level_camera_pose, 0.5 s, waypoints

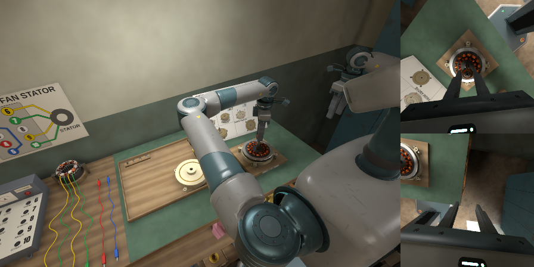R 590 553 758, 0 100 0, 90 0 43, 52. L 242 628 719, 0 100 0, -17 0 -99, 33. Base. Camera 775, -5 63 77, 100 8 0
R648638440500600500590500543052 L561657430500600500483500401033 B500500500

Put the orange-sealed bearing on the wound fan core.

L561667430500600500483500401029
